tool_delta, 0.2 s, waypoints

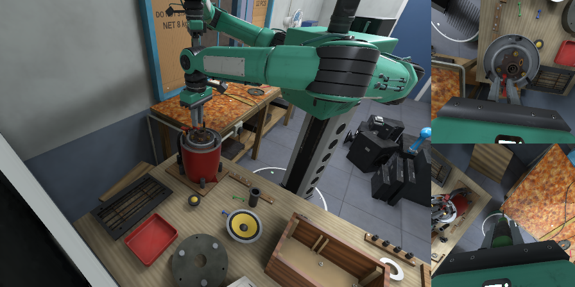R -78 200 876, 0 100 0, -22 0 97, 29. L -52 363 600, 0 100 0, -60 0 -80, 16. Base. Camera 602, 2 61 79, 100 -4 0

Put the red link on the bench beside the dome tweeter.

R500500500500500500471 L499500503 B500500500
